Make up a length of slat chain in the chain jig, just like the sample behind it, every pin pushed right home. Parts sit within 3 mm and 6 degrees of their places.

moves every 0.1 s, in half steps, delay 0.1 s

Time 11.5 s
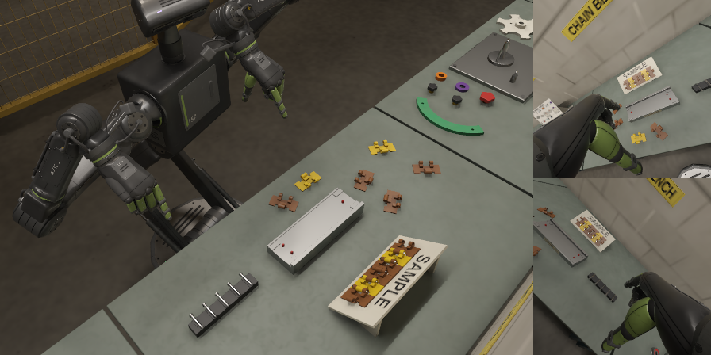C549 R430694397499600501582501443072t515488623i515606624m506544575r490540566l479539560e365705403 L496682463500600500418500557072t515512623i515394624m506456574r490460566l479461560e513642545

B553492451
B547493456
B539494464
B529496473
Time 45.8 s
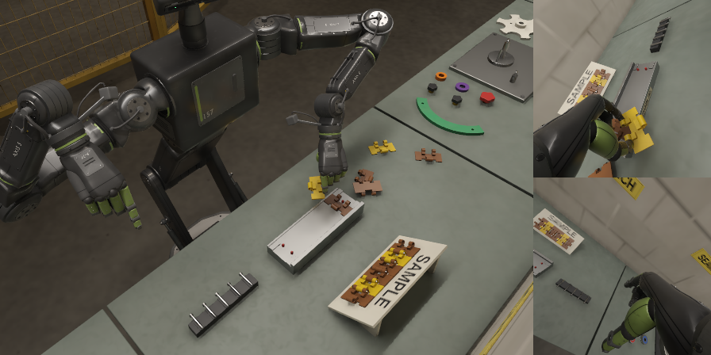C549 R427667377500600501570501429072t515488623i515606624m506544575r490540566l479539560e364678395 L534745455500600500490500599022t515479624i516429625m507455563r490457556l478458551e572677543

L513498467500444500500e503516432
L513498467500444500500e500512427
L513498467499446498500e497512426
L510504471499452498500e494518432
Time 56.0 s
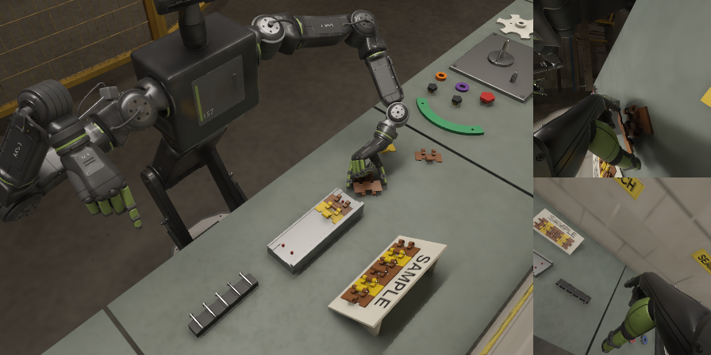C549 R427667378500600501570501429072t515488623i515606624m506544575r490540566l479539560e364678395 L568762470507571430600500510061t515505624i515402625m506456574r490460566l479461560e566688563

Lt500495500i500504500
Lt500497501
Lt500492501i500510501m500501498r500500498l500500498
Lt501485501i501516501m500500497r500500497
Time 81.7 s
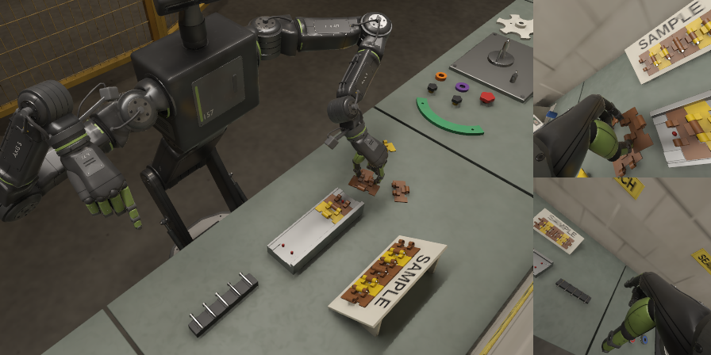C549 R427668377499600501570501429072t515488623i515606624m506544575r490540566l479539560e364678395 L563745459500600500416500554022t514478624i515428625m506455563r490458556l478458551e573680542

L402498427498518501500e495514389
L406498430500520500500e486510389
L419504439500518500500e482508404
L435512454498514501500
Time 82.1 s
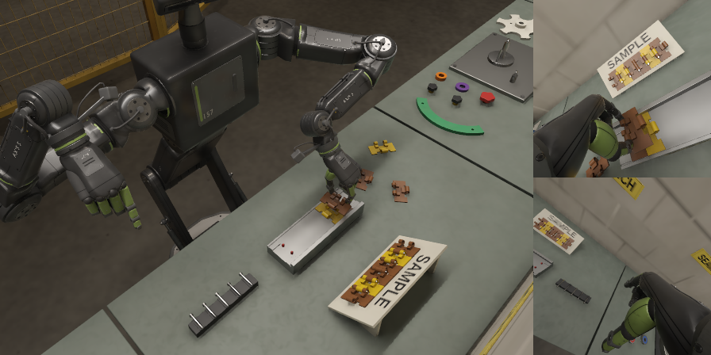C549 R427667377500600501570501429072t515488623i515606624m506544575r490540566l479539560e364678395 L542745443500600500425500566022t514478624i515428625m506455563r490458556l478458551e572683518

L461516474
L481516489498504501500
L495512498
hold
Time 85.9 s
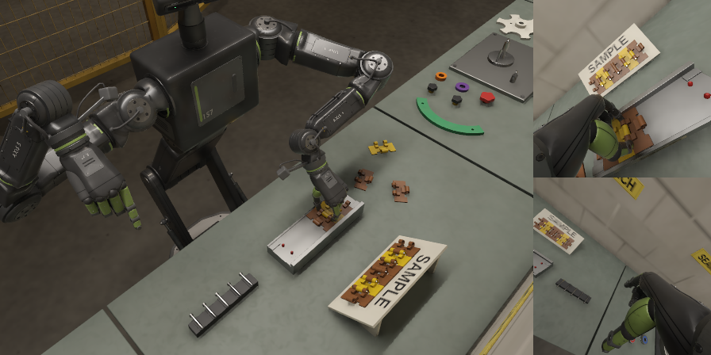C549 R427668377500600501570501429072t515488623i515606624m506544575r490540566l479539560e364678395 L535755437500600500429500571023t514480625i515429625m506455562r490457556l478458551e569690510

Lt500504500i500496500
Lt500506499i500493499m500501503r500501502l500501501
Lt501506500i500493500m500501507r500502504l501503503
Lt501503500i500496500m500502507r500501503l500501504
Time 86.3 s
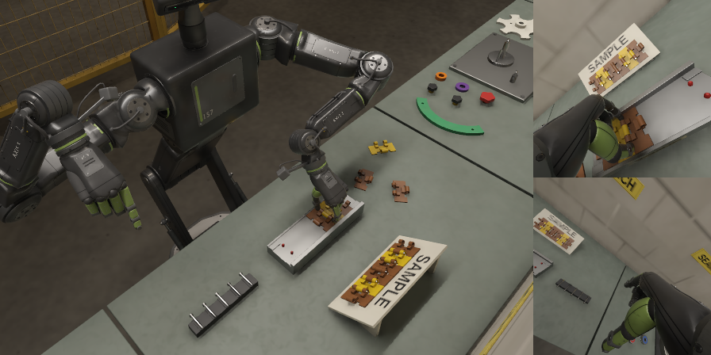C549 R427668377500600501570501429072t515488623i515606624m506544575r490540566l479539560e364678395 L535755438500600500429500570031t514485624i515423625m506456564r490458557l478459551e569690510

Lt501500500i500499500m500500506r500501506l500501503
L501490502m500500505l501501505
L501480502500498500500t500499500r500501505
L510464506500488500500m500500503r500500502l501500504e503478496
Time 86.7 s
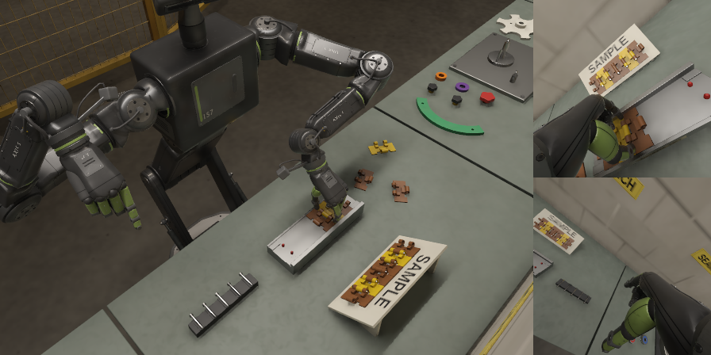C549 R427667377500600501570501429072t515488623i515606624m506544575r490540566l479539560e364678395 L535754437500600500429500570033t515486624i515421625m506457572r490459564l478461557e569690510

L523450515500474500500r500500502e504470498
L536454525498456501500t500501500i500499500e504480505
L551476531500440500500e501498502
L560492536500430500500e498510501
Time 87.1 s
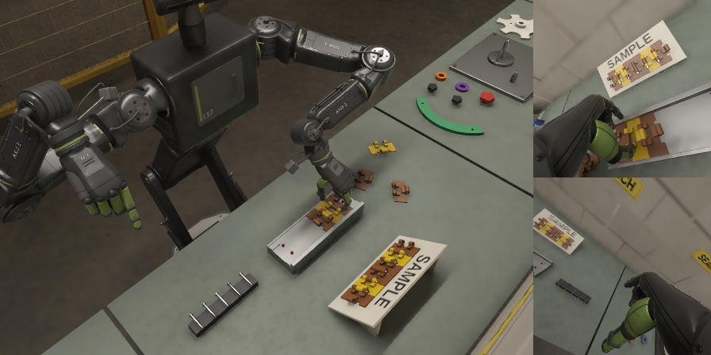C549 R427668377500600501570501429072t515488623i515606624m506544575r490540566l479539560e364678395 L541745441500600499414500551033t515486624i515420625m506457574r490460566l479461560e570685511

L562498537500426500500e498514501
L562500537503426501500t500501500i500499500e502496499
L562500537503426501500e504470494
L561498535502426499500t500501500i500499500e501458488
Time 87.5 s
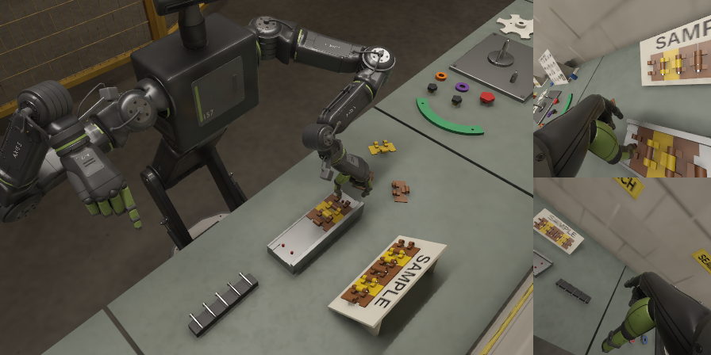C549 R427668377499600501570501429072t515488623i515606624m506544575r490540566l479539560e364678395 L554745448499600500400499498034t515487624i515420625m506457574r490460566l479461560e570686511

L561498535501426497500i500499500e502452490
L561498535500428500500t500501500i500499500e500452491
L560498537500428500500e502468495
L562496537500426500500t500501500i500499500e498474496
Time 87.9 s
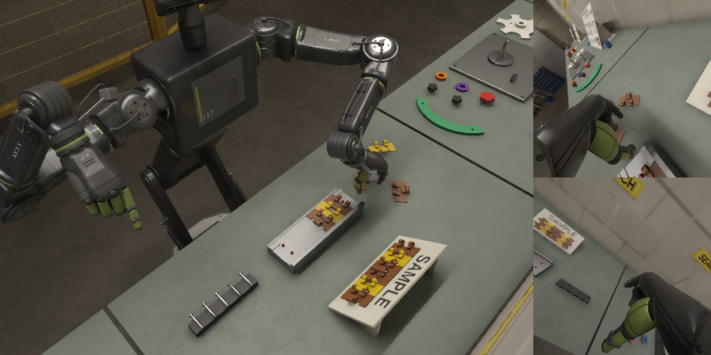C549 R427668377500600501570501429072t515488623i515606624m506544575r490540566l479539560e364678395 L568745455500600499416499446035t515488624i515418625m506457574r490460566l479461560e570677510

L562500537502426499500t500501500e498480496
L562498537500428500500t500501500i500499500e498480496
L560502536500428500500t500501500e498488496
L553518532500436500500t500501500i500499500e498508492
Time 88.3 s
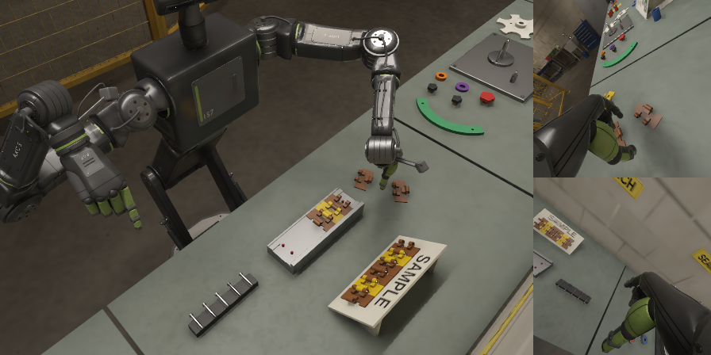C549 R427668377500600501570501429072t515488623i515606624m506544575r490540566l479539560e364678395 L581745462500600500457500410037t515489624i515418625m506457574r490460566l479461560e570671510

L541544525500452500500e499532489
L524556517500472500500
L511544508500488500500
L502524504
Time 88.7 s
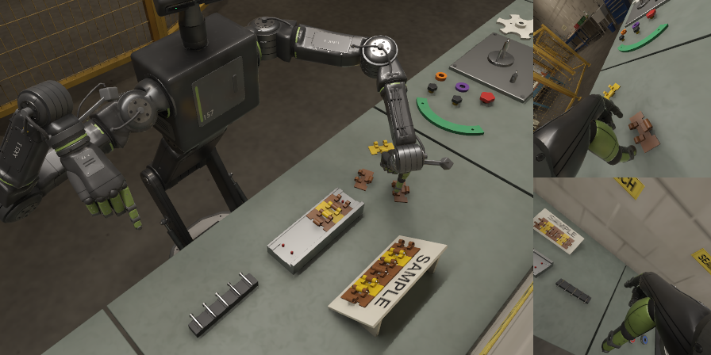C549 R427668377499600501570501429072t515488623i515606624m506544575r490540566l479539560e364678395 L589754467500600500488500401038t515489624i515417625m506457574r490460566l479461560e570676508

hold
hold
L501498502
hold
hold
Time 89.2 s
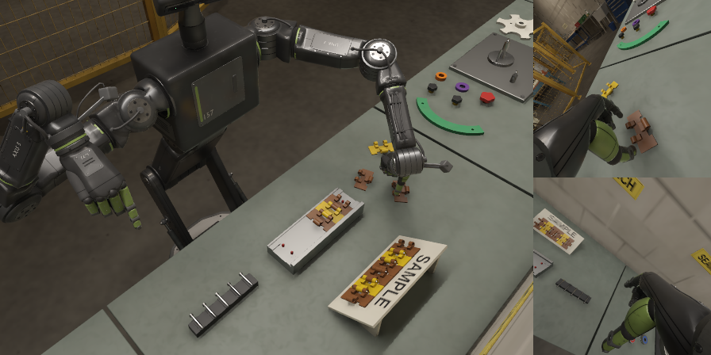C549 R427667377500600501570501429072t515488623i515606624m506544575r490540566l479539560e364678395 L589756466500600500488500401038t515489624i515417625m506457574r490460566l479461560e569678507

hold
L499506503
L499512503
L500518504
L500522504
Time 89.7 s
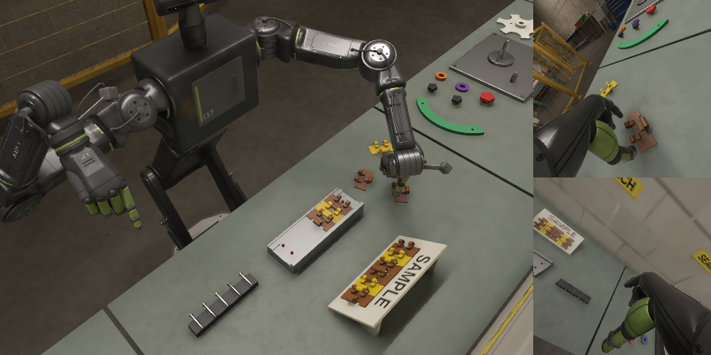C549 R427667377500600501570501429072t515488623i515606624m506544575r490540566l479539560e364678395 L589758466500600500488500401038t515489624i515417625m506457574r490460566l479461560e569679507

L500520504
L499516503t500494500i500506500
L499508503t500488500i500512500
Lt500488500i500512500
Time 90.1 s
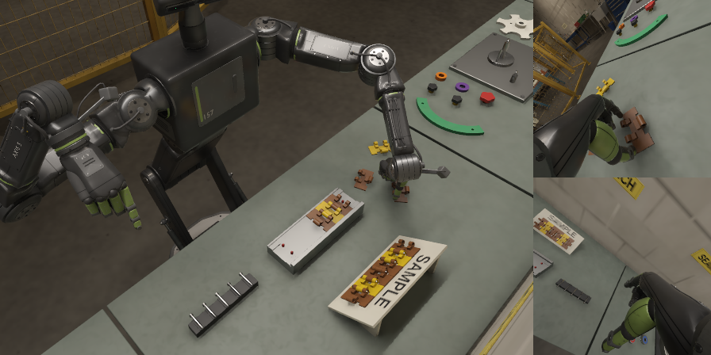C549 R427667377500600501570501429072t515488623i515606624m506544575r490540566l479539560e364678395 L589762467500600500488500401036t515488624i515418625m506457574r490460566l479461560e569682506

Lt500499500i500503500
Lt501495499i501505499m500500498r500500498l500500498
Lt501489498i502510498m500500497r500500497
Lt501487497i502512497m500500497l501500497
L500496504t501484497i502515497m500500497r500500497
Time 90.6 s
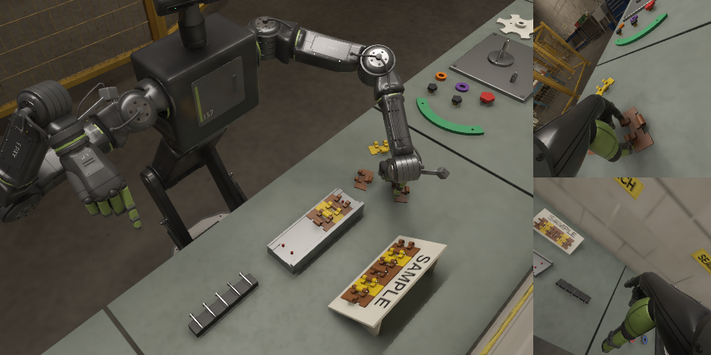C549 R427668377500600501570501429072t515488623i515606624m506544575r490540566l479539560e364678395 L589763467500600500488500401023t515480624i515427625m506457573r490460564l479461558e569682506

L499490503m500500497r500500497l501499498
L501480502m500500497l500500498
L499470503i501514497m500500497r500500497l500500498
L496448502500502500500
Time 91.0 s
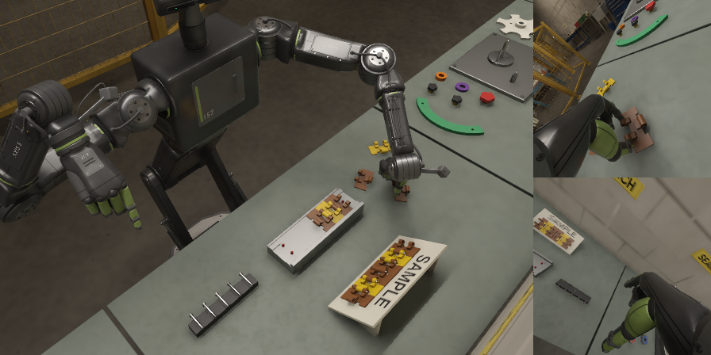C549 R427667377500600501570501429072t515488623i515606624m506544575r490540566l479539560e364678395 L589761467500600500488500401021t515479624i516428625m506457569r490460561l479460555e569681507

L492430497500506500500m500500497r500499497l500499498e504458509
L477432489500524500500
L459448480500542500500m500500497r500499498l500499498
L448472472500552500500
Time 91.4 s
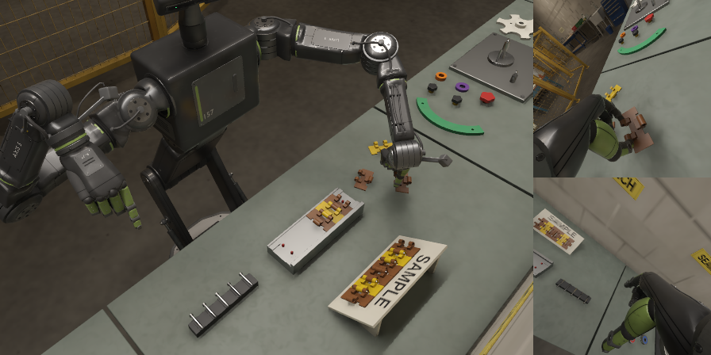C549 R427667377500600501570501429072t515488623i515606624m506544575r490540566l479539560e364678395 L587748465500600500480500402021t515479624i515429625m507457565r490459558l479460553e570673509

L445490469500554500500
L446498471500554500500m500499499r500499499l500499499
L448498470500554500500e492484479
L448498470500554500500e490484476
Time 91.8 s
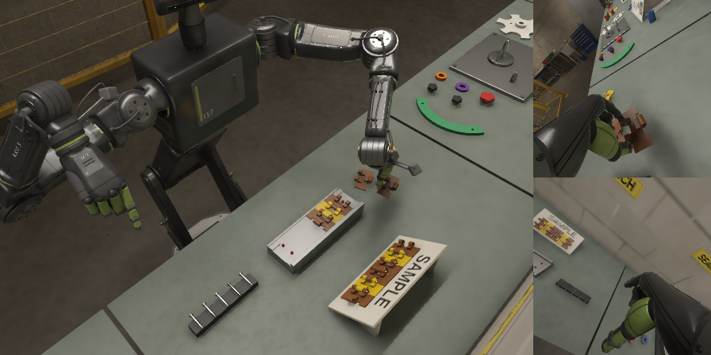C549 R427668377500600501570501429072t515488623i515606624m506544575r490540566l479539560e364678395 L575745459500600500443500418021t515479624i515429625m507456563r490459557l478459552e569670507

L446498471500554500500m500499500r499499499e491490478
L446498471500556500500e492494479
Re497494504 L446498471498556501500e490488478
L447500473498554501500
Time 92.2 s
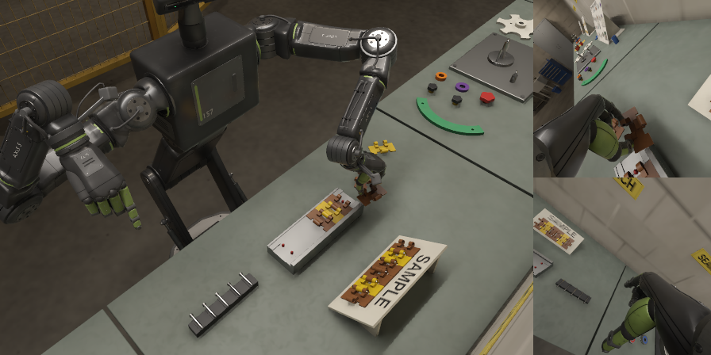C549 R427667377500600501570501429072t515488623i515606624m506544575r490540566l479539560e365679394 L563745452501600500415501448022t515479624i515429625m506455563r490457556l478458551e567667502

L447498473500554500500
L446496471500554500500
L446500471500554500500
L448500470498554501500
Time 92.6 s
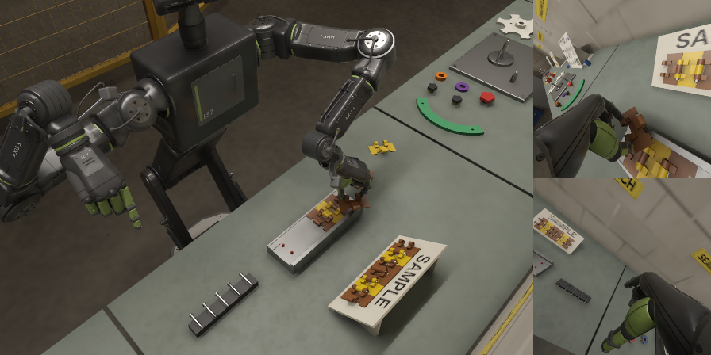C549 R427667377499600501570501429072t515488623i515606624m506544575r490540566l479539560e364678395 L552745445500600500401501486022t515479624i515429625m506455563r490457556l478458551e565665498

L448498470498554501500e489488483
L447498473500554500500e489486481
L447498473500556500500e490490485
L446496471498554501500e491492486
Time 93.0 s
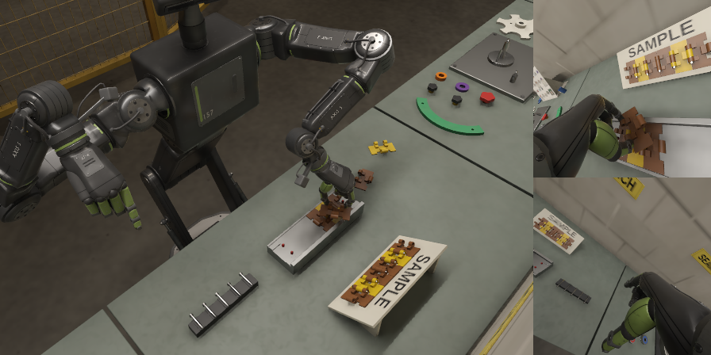C549 R427668377500600501570501429072t515488623i515606624m506544575r490540566l479539560e364678395 L540745438500600500404500527022t515479624i515429625m506455563r490457556l478458551e563663494

L448498472498552501500e492494488
L455504475500546500500e495498489
L463510483500538500500e494504487
L477516489498524501500
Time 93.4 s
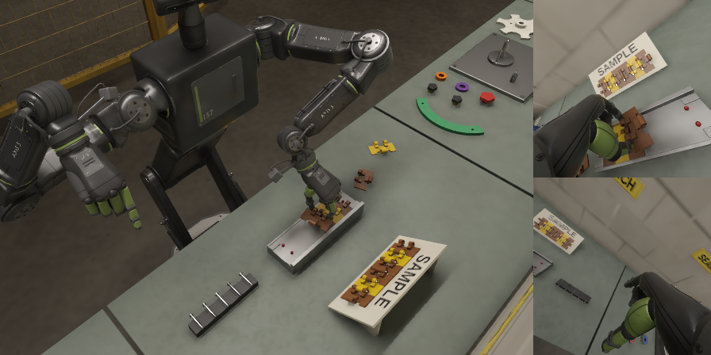C549 R427668377500600501570501429072t515488623i515606624m506544575r490540566l479539560e364678395 L529745431501600500421500562022t515479624i515429625m506455563r490457556l478458551e561662491

L488518494498512501500
L496512500
L499504503500502500500
hold
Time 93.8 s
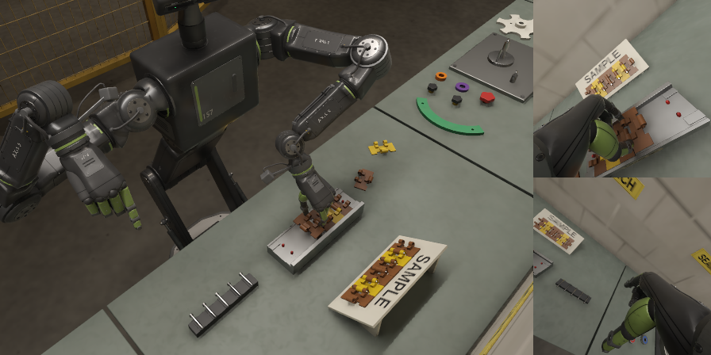C549 R427668377500600501570501429072t515488623i515606624m506544575r490540566l479539560e364678395 L525749429500600500429500571022t515479624i515429625m506455563r490457556l478458551e560664490

hold
hold
L500506504499498503500
L502514504500498504500
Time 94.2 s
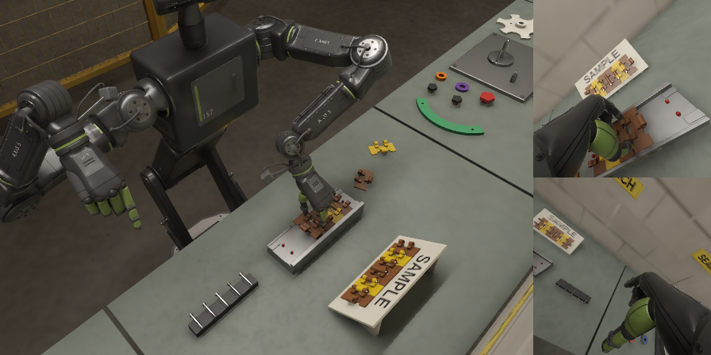C549 R427667377500600501570501429072t515488623i515606624m506544575r490540566l479539560e364678395 L525749430500600500430500571022t515479624i515429625m506455563r490457556l478458551e560664490

L505516502
L509510500
L509508505
L508508507
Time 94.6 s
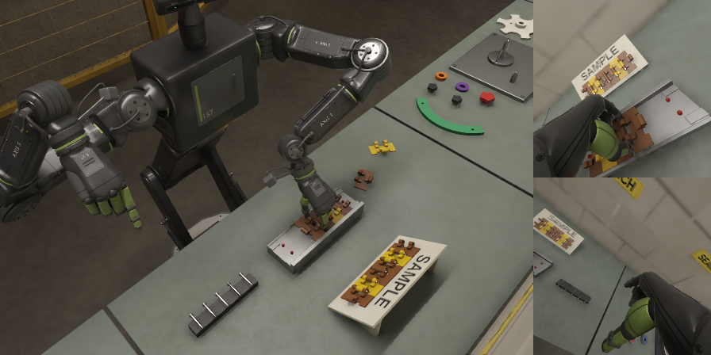C549 R427668377500600501570501429072t515488623i515606624m506544575r490540566l479539560e364678395 L527753429499600500429499571022t515479624i516429625m506455563r490457556l478458551e561667490

L509506509
L507504510
L505502506500502500500
L503502505
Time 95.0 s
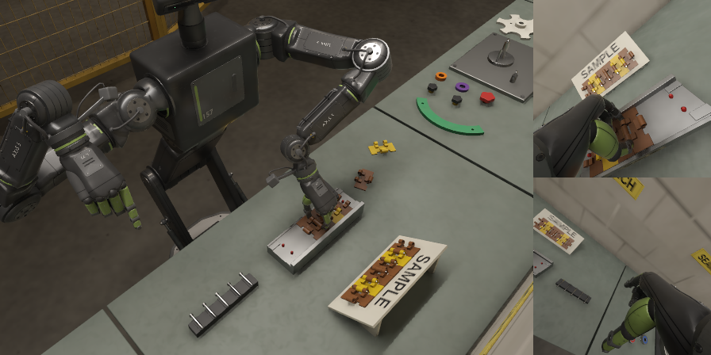C549 R427667377500600501570501429072t515488623i515606624m506544575r490540566l479539560e364678395 L528754431499600500429499571022t515479624i516429625m506455563r490457556l478458551e562668492

hold
hold
hold
hold
Lt503485497
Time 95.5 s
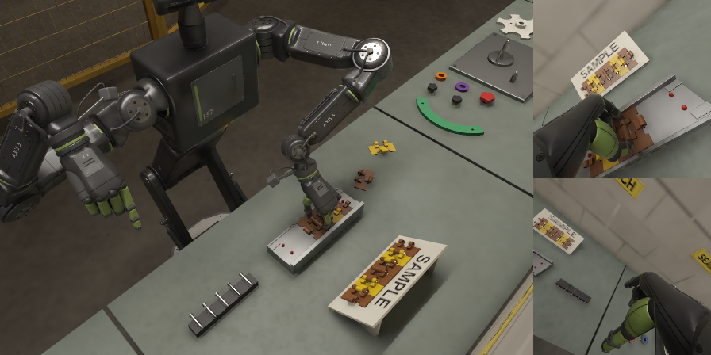C549 R427668377500600501570501429072t515488623i515606624m506544575r490540566l479539560e364678395 L528755431498600500430499571022t515479624i515429625m506455563r490457556l478458551e562668492

hold
hold
Lt501492499i501507499
Lt499500500i499500500
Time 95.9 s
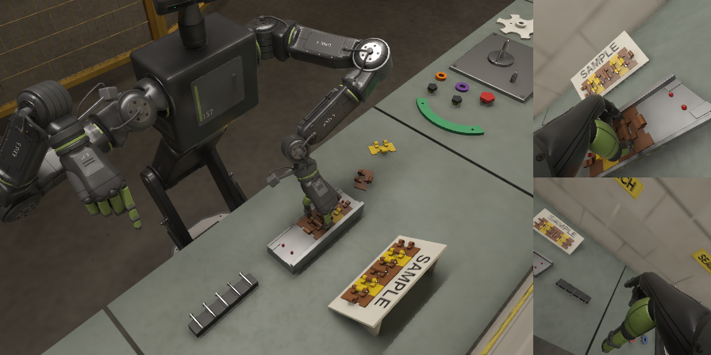C549 R427668377500600501570501429072t515488623i515606624m506544575r490540566l479539560e364678395 L528755431498600501430499571022t516479624i516429625m506455563r490457556l478458551e562668492

Lt499502500i500498500
Lt499504500i500496500
Lt500506500i500494500m500501503r500501502l500501501
Li500493500m500501507r501503503l501502505
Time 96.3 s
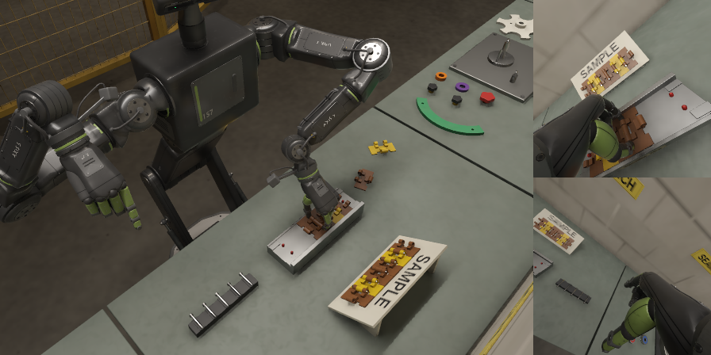C549 R427668377500600501570501429072t515488623i515606624m506544575r490540566l479539560e364678395 L528755431498600501430499571027t515483624i515425625m506455563r490457556l478458551e562668492

Lt500502500i500496500m500502507r500502506l500501503
Lm500500506r500501504l501502504
L502492504m500500504l501502503
L502482504m500500503r500500502e498484501
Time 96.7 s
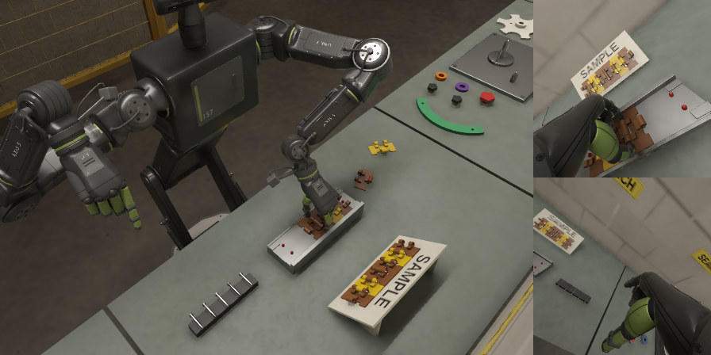C549 R427668377500600501570501429072t515488623i515606624m506544575r490540566l479539560e364678395 L528755431498600501430498571032t515486624i515421625m506457571r490460562l478461556e562668492

L507468514500496500500r500500502l500500502e503472512
L518454532500492500500m500500501r500500502e510466529
L538454555499484498500t500501500r500500502l500500501e522468554
L555472582500474500500r500500502l500500501e530480576
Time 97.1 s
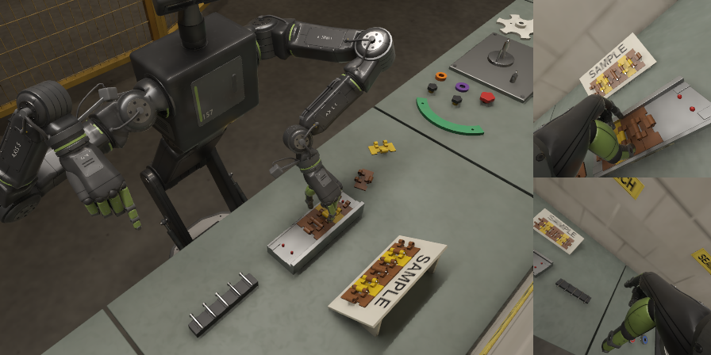C549 R427668377500600501570501429072t515488623i515606624m506544575r490540566l479539560e364678395 L531747435499600500427499568032t515486624i515421625m506457574r490460564l478461558e564663496

L566490599500468500500i500499500r500500502e533492591
L570498604500466500500e527502598
L570500604500466500500t500501500i500499500e526518612
L569498602502466499500e520534624
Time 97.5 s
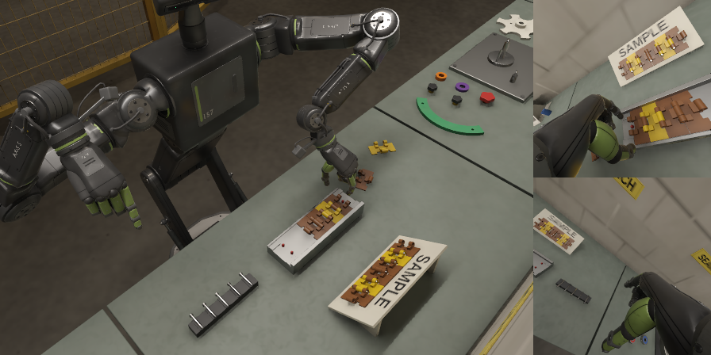C549 R427668378500600501570501429072t515488623i515606624m506544575r490540566l479539560e364678395 L546745456499600499413499549033t515486624i515420625m506457574r490460566l478461559e570661515

L569500602502466499500t500501500i500499500e508538627
L570500604502468499500t500501500e494536634
L570498604501468497500t500501500i500498500
L569500605501466497500t500501500e470532630
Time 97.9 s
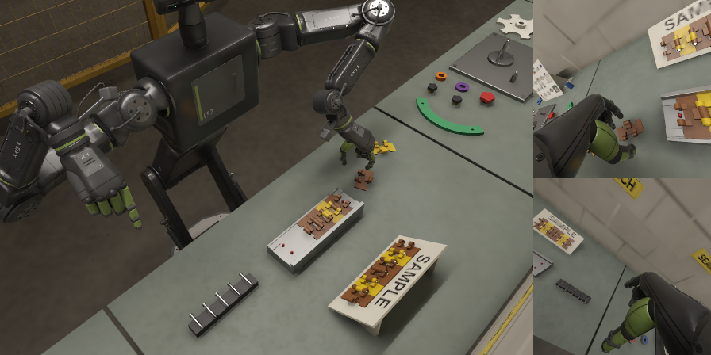C549 R427668377500600501570501429072t515488623i515606624m506544575r490540566l479539560e364678395 L561745478499600500403499526035t515487624i515419625m506457574r490460566l478461559e572668543

L568498603500466500500t500501500
L570500604500466500500t500501500
L569502602501466497500t500502500
L569506600502468499500t500501500
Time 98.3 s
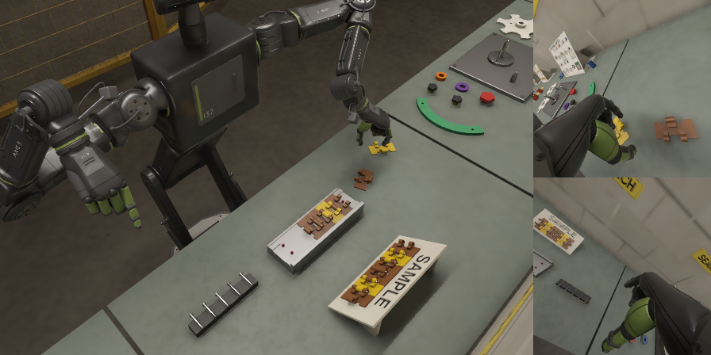C549 R427667378500600501570501429072t515488623i515606624m506544575r490540566l479539560e364678395 L576745500499600499400499501036t515488624i515418625m506457574r490460566l478461559e563674570

L556522584502472499500
L538546559500480500500
L520554532500490500500
L508540512
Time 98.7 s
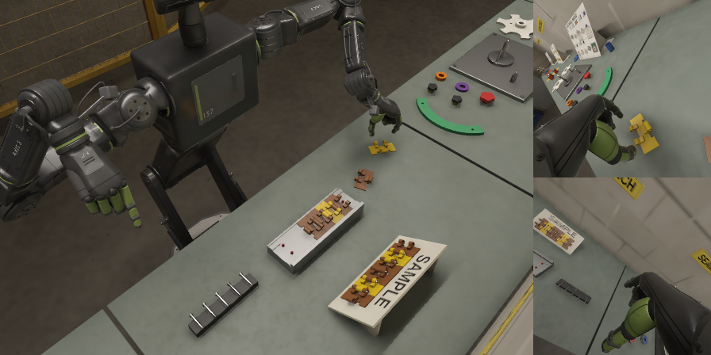C549 R427667378500600501570501429072t515488623i515606624m506544575r490540566l479539560e364678395 L587752516499600500402499483037t515489624i515418625m506457574r490460566l478461559e555677583

L503522501
hold
hold
L498498501
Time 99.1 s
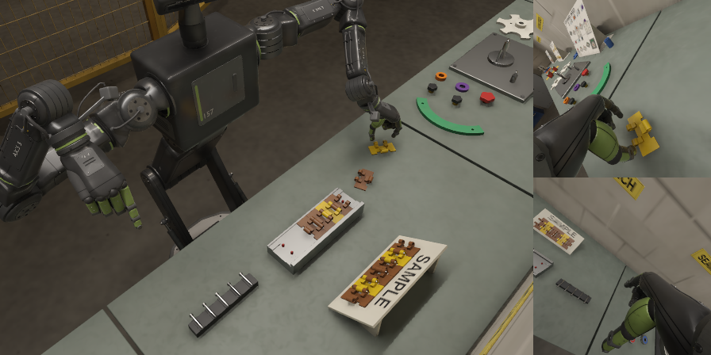C549 R427667378500600501570501429072t515488623i515606624m506544575r490540566l479539560e364678395 L587757516499600500402499482037t515489624i515418625m506457574r490460566l478461559e556677582

hold
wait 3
L499498498
hold
hold
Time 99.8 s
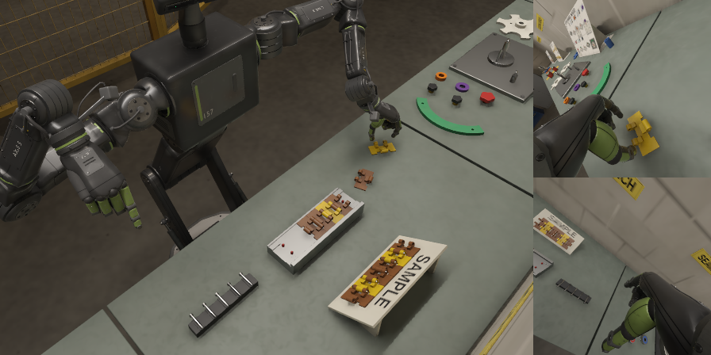C549 R427667378500600501570501429072t515488623i515606624m506544575r490540566l479539560e364678395 L587757516499600500402499482037t515489624i515418625m506457574r490460566l478461559e556677581

hold
L495510498501498497500
L492522497501496497500
L495528498
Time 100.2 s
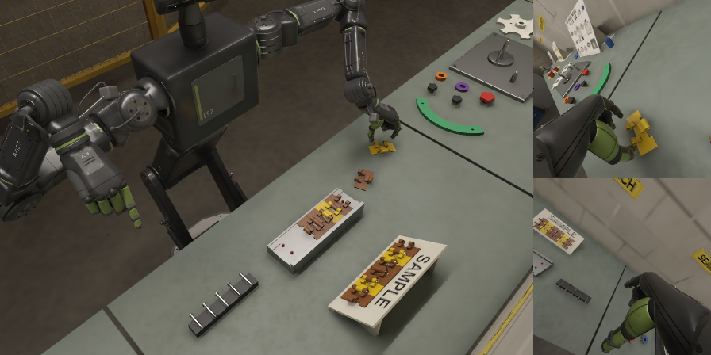C549 R427667378500600501570501429072t515488623i515606624m506544575r490540566l479539560e364678395 L587758516501600500402501481037t515489624i515418625m506457574r490460566l478461559e557677580

L497524499t500494500i500506500
L498514501t500488500i500512500
Lt500488500i500512500
Lt500499500i500501500
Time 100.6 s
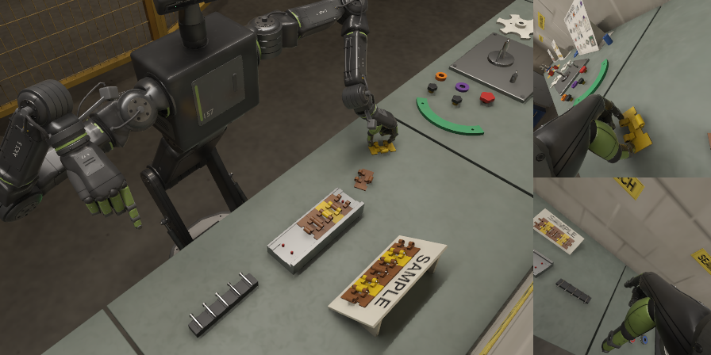C549 R427667378500600501570501429072t515488623i515606624m506544575r490540566l479539560e364678395 L586763515500600500402501481027t515483625i515425625m506457574r490460566l478461559e559678577

Lt501497499i501504499m500500499r500500499l501499499
Lt501491498i501510498m500500497r500500497l501499497
Lt501487498i501512498
L500496500t501485497i501514497m500500497r500500497l501500497
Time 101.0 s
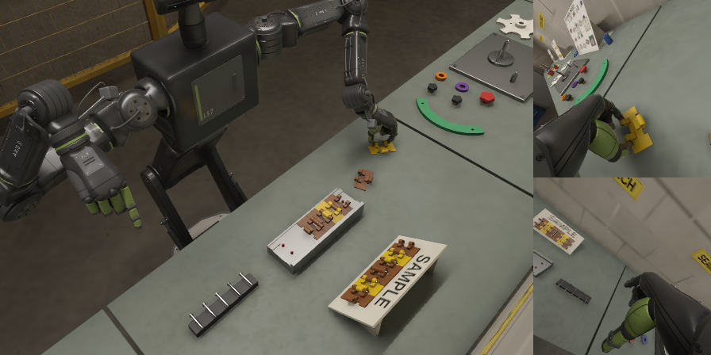C549 R427667378500600501570501429072t515488623i515606624m506544575r490540566l479539560e364678395 L586763515500600500402500481023t515480624i515428625m507457572r490460564l479460557e559678578

L500490500t501484497i502514497m500500497r500500497
L500482500t500490499i501510499m500500497l500500498
L498472501t500495499i501506499m500500497r500500497l500500498
L495450498500502500500i500506499m500500497l500499498
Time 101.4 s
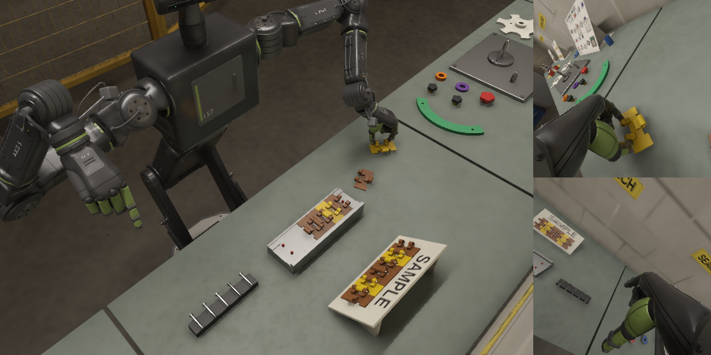C549 R427667378500600501570501429072t515488623i515606624m506544575r490540566l479539560e364678395 L586760515501600500402501481022t515479624i515428625m507456568r490460561l479460554e558677578

L490432489500504500500m500500497r500499498
L470434461500512500500t501493499m500499498l500499499
L449448431500522500500t501491499i501507499m500499498r500499498l500499499
L437470411500528500500t501490499i501508499m500499498r500499498l500499499
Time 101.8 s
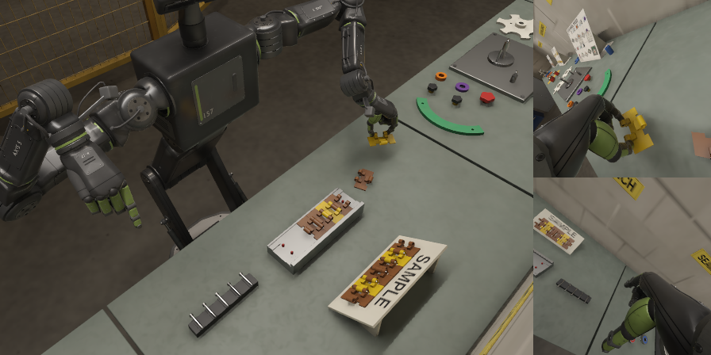C549 R427667378500600501570501429072t515488623i515606624m506544575r490540566l479539560e364678395 L582747510501600500401501487023t515480624i515429625m507456565r490459559l479459553e557676581

L432490402500528500500t501491499i501507499l500499499
L429500399501530502500t500494499i501506499r500499499
L427500400501530502500t500493499i501507499r499499499e550496383
L428500402500530500500t500492499i501509499r499499499e540492376
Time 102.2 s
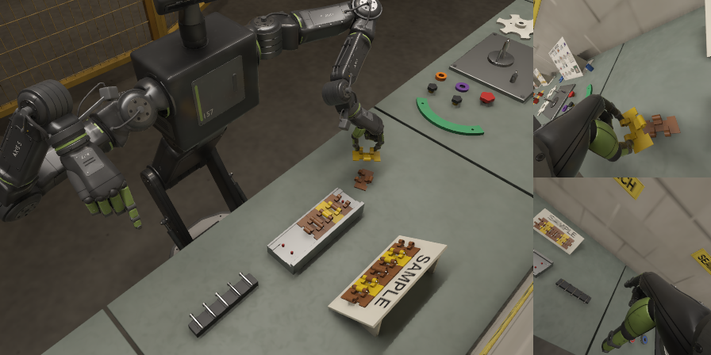C549 R427667378499600501570501429072t515488623i515606624m506544575r490540566l479539560e364678395 L567745489501600500400500509023t515479624i515428625m507455563r490458557l478458551e567676562

L429498403498530501500t501491498i501509498r500499499e525498377
L427498404498530501500t501489498i501511498e515504379
L429498403498530501500t501487497i501512497e504506380
L429498403500530500500t501486497i501513497e496504382
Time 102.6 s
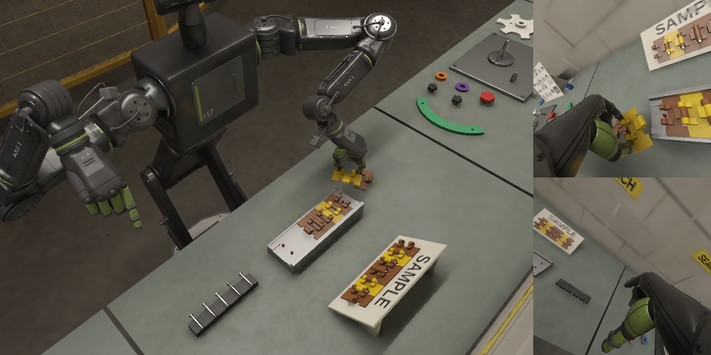C549 R427668377499600501570501429072t515488623i515606624m506544575r490540566l479539560e364678395 L551745467501600500405501531023t515479624i515429625m507455563r490457556l478458551e573675535

L429498403501530502500t501485497i502514497e487500386
L427498404498530501500e476504391
L428498406498530501500l500500499e472504400
L430498407498530501500e467502409
